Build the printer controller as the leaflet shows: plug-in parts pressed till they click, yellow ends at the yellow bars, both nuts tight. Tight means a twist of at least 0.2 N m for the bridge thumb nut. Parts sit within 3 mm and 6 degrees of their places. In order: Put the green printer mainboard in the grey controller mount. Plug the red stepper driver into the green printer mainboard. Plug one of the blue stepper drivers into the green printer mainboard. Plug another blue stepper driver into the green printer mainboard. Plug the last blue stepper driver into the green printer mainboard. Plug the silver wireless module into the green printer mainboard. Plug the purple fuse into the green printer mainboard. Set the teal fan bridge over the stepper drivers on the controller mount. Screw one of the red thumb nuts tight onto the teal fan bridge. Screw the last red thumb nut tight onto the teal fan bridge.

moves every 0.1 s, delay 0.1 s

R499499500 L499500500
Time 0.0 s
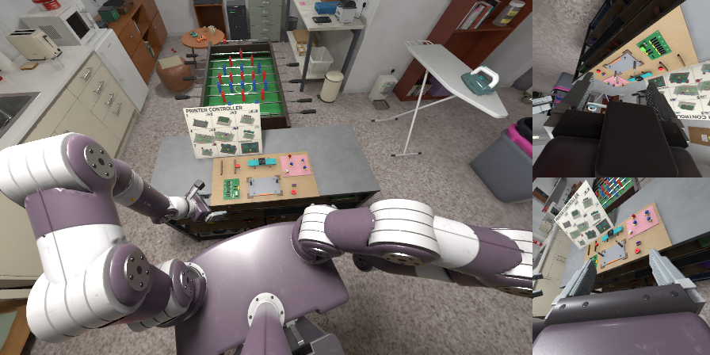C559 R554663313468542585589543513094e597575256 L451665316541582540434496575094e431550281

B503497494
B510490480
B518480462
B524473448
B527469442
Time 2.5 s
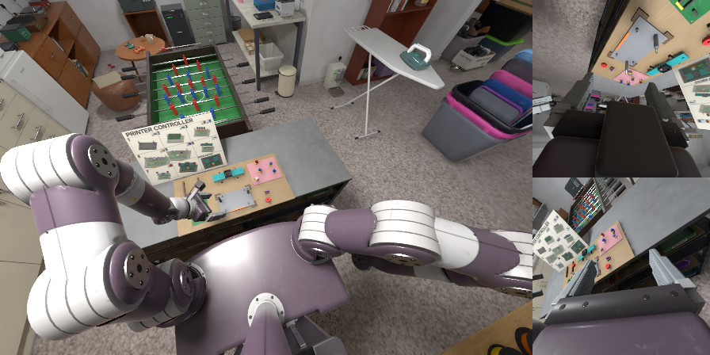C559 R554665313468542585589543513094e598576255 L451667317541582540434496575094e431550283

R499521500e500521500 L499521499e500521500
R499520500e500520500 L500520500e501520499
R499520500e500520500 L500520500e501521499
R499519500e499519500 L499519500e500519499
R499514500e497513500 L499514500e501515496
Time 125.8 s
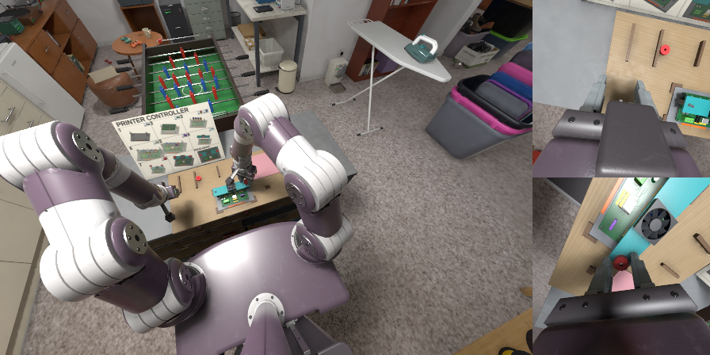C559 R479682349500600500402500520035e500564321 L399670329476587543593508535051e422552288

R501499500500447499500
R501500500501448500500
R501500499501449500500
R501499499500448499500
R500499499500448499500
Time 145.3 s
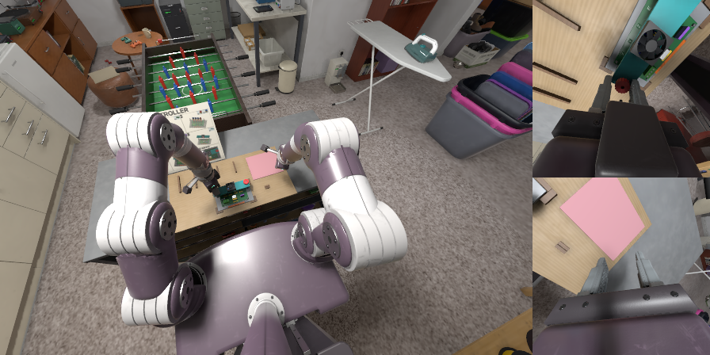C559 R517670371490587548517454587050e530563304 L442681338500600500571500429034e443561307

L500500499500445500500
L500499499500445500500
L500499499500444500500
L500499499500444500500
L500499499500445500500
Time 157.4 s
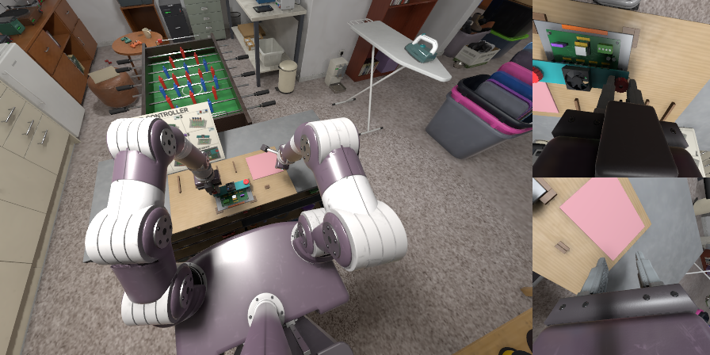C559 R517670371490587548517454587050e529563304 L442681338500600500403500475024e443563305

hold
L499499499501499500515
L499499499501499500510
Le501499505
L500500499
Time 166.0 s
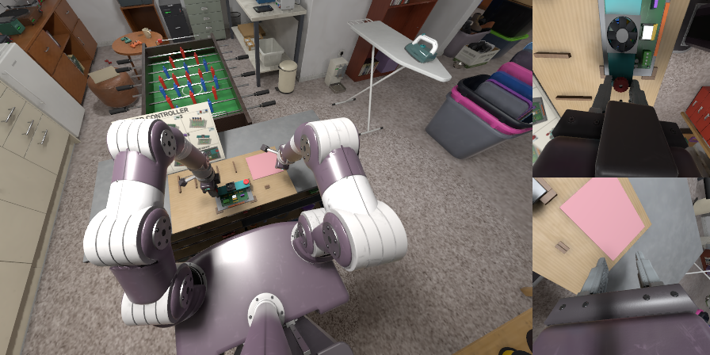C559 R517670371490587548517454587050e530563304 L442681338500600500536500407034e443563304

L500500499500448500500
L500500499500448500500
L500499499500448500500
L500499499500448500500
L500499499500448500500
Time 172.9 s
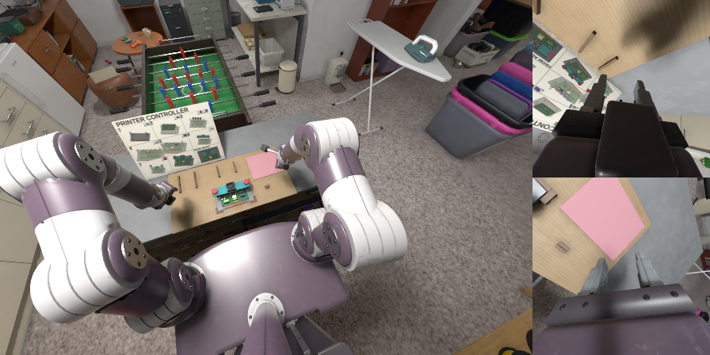C559 R517670371490587548517454587050e530563304 L399670329477587543445525420050e423554284

hold
hold
hold
L501499499
hold
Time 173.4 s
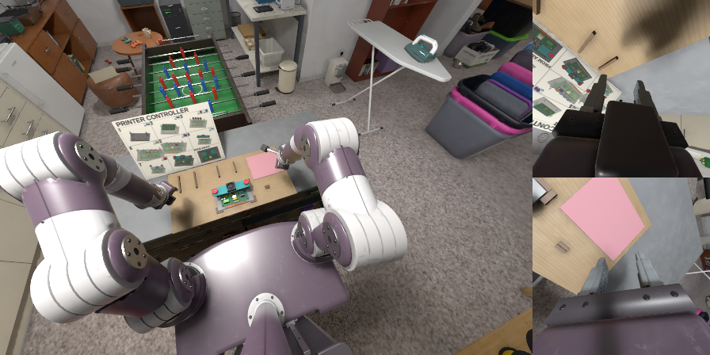C559 R517670371491587548517454587050e530563304 L399670329477587543445525420050e423554285

hold
hold
hold
hold
hold
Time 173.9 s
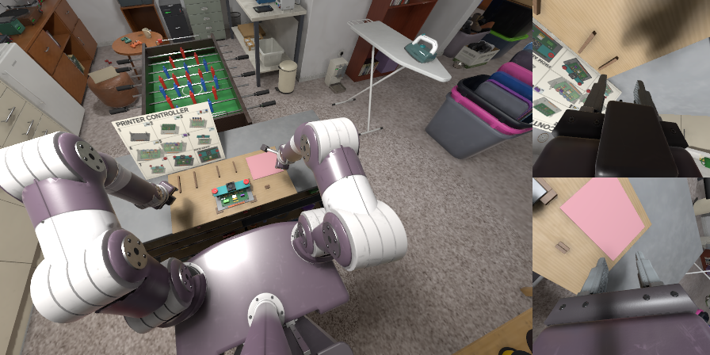C559 R517670371491587548517454587050e530563304 L399670329477587543445525420050e423554285

done
